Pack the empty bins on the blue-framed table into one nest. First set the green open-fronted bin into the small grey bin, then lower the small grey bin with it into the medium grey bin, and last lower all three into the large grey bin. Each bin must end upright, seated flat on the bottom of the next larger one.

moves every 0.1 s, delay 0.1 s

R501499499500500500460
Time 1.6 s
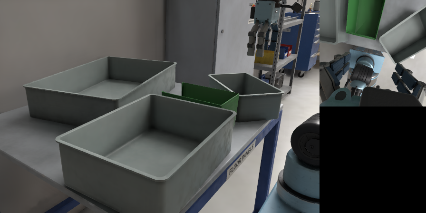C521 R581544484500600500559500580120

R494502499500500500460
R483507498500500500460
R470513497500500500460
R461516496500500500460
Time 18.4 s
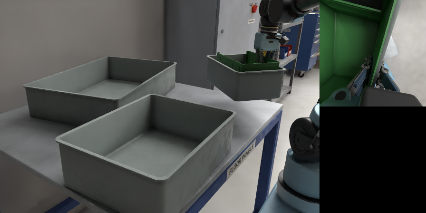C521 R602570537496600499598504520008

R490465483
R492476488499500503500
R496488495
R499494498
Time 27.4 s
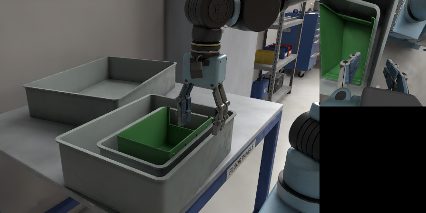C521 R524570409499600500584501446075

R500525499
R500539499
R501544498
R501542499
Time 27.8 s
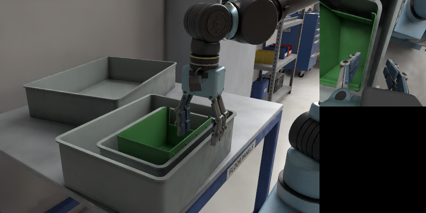C521 R523582409499600500584501446075

R501533499
R503521498
R507511495500500500464
R515503490
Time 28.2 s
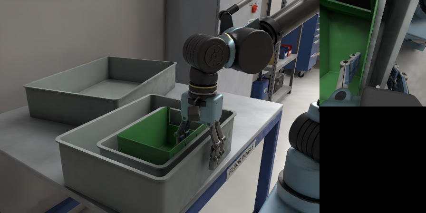C521 R524594409499600500584501446075

R519499487
R516498490
hold
hold
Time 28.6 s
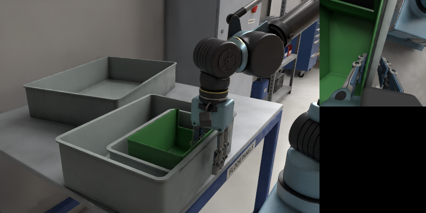C521 R529595405499600500584501446040

hold
hold
hold
R498501501502500503500
R494504503504500506500
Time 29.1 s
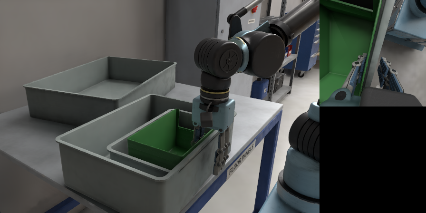C521 R529595405498600501584502445039

R491508504506500510500
R491511504507500512500
R495512503507500511500
R497511501505500508500
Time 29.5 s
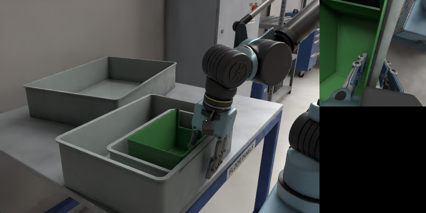C521 R526599407484598510582519446039

R500508499503500505500
R502505499501500502460
R503503498
R502502498
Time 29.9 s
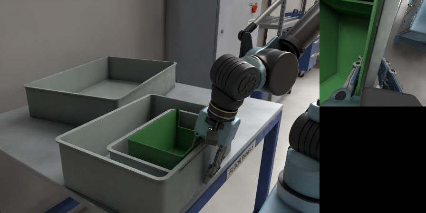C521 R526602407480597513581524447024

hold
hold
hold
hold
hold
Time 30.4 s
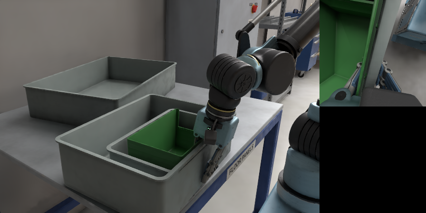C521 R526602407483598511582520446020

hold
hold
hold
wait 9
R502488498504500507500
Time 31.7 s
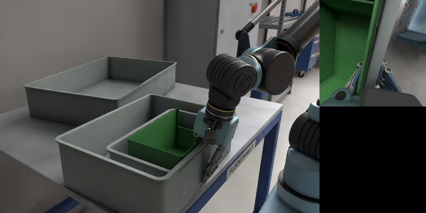C521 R526602407483598511582520446020

R502475498506500509500
R501459500506500509500
R498450504
R497444507
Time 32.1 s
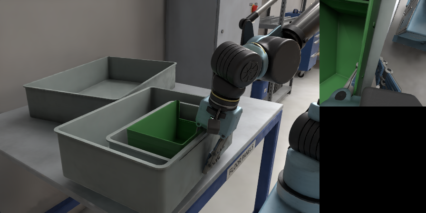C521 R526590407481597513581523447022

R495443509
R495443512
R495447514
R497458513
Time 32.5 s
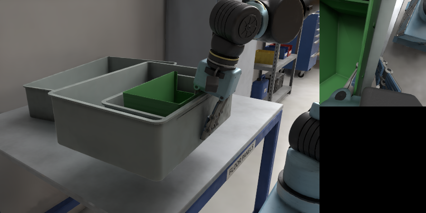C521 R524569412481597512582523447022

R498470510
R500483505
hold
hold
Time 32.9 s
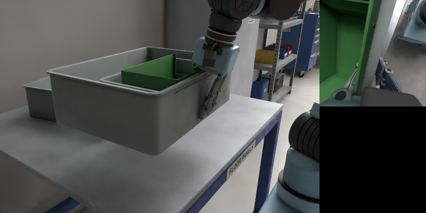C521 R523563415481597513581523447022

hold
R501494500
hold
hold
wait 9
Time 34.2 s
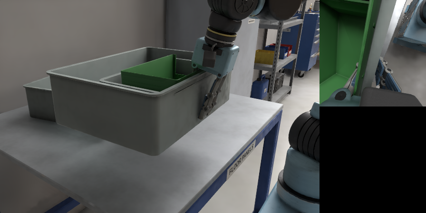C521 R523563415481597513582523447022

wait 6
R496494513504499507500
R490493528
R485492543504499507500
R482492550505500507500
R480493554
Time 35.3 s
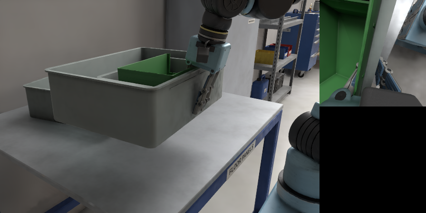C521 R519562427481598510583522449022

R480493554506500507500
R480493553506499507500
R481493553
R482493553506499507500
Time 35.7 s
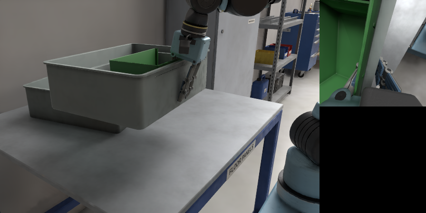C521 R510562448480598509585522452022

R482492554
R482492554505499508500
R481493554505499508500
R482493555505499507500
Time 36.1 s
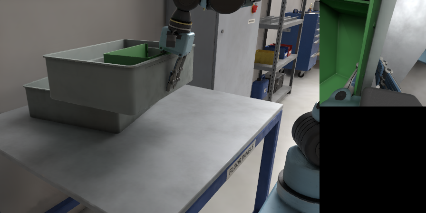C521 R503562470479597509586522454022

R481493556506499507500
R481493556505499507500
R480493555505499507500
R480493555
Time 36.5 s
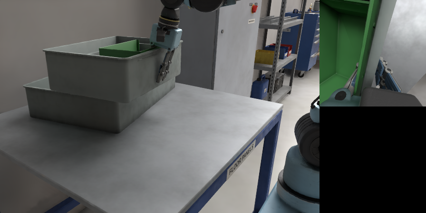C521 R496562493479597509587523457021

R480493555505499507500
R480493554
R478492553504498508500
R478492554
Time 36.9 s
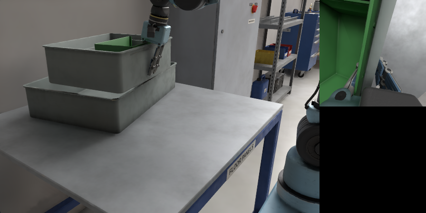C521 R488562515479597509588523459021

R478493554504499507500
R479493553504499507500
R480493552504498507500
R483499549
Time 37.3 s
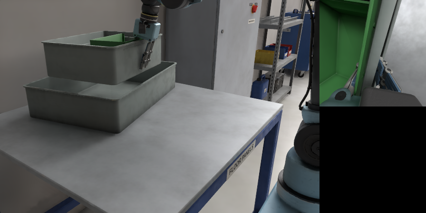C521 R479561536479597508590523462021

R485508543504500508500
R491522527
R496531511503499507500
R501537500
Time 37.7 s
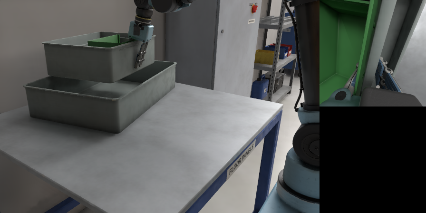C521 R474569552478597508590523463021

R501537498
R503537498
R502535498
R502530499
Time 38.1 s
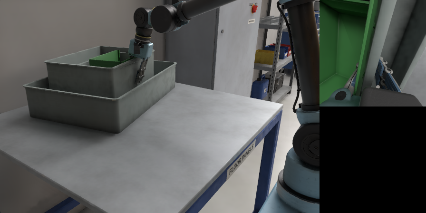C521 R474587551479597508590523464021

R501523499
R501517500503500508500
R500513499
R501505499503500507500
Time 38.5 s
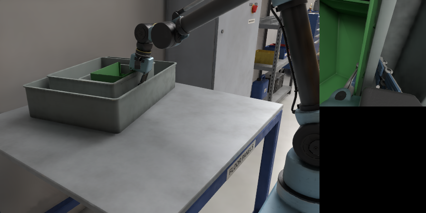C521 R474599552478597508590523464021

R501498499502500505520
R501498499501500502500
R501499499500500500500
R501500499500500499500
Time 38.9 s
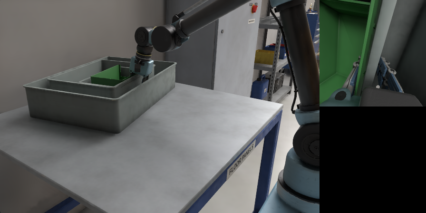C521 R474600551479597508590523464043

R501499500500500500500
hold
R501499500
hold
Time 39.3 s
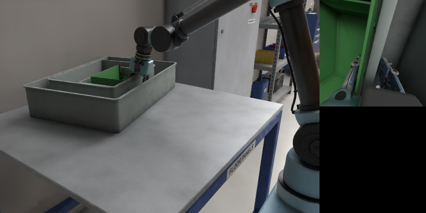C521 R474601551480598508590522463044

R500493499
R499482499
R500468499
R502457500
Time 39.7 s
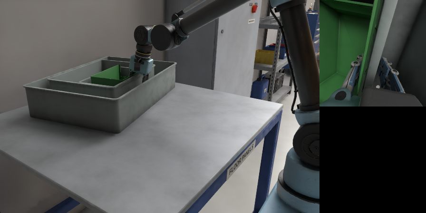C521 R474596551479598508590522463044

R502450501
R501448501
R502448498499500499500
R506450494498500496500
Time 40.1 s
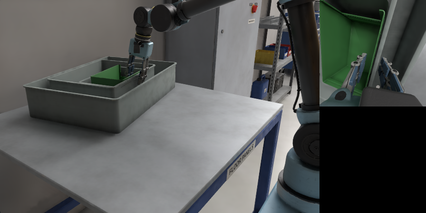C521 R474577552480598508590522463044

R512454490497500492500
R519459487496500488500
R520467487496500488540
R516476490496500490540
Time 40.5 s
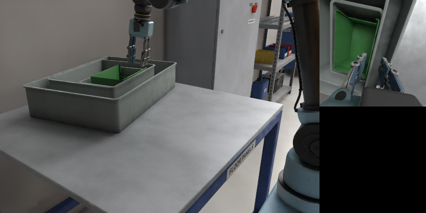C521 R480560547492600503592509463044

R510485494497500493540
R505493497499500497540
R502498498500500499540
R501499499500500500540
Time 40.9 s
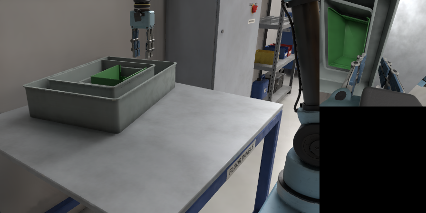C521 R483555545499600500593501462050

R500499500500500500540
R501498500500500500538
hold
hold
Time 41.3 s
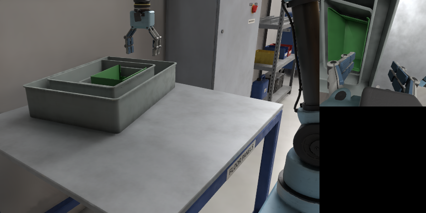C521 R483555545499600500593500463118

R501499499
hold
hold
hold
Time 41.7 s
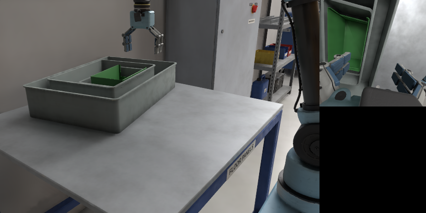C521 R483555545499600500593500463120

hold
hold
hold
hold
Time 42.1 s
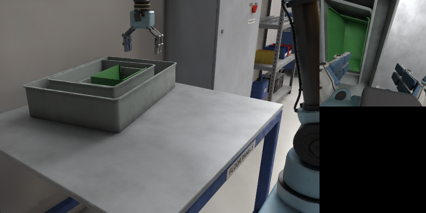C521 R483555545499600500593500463120

done
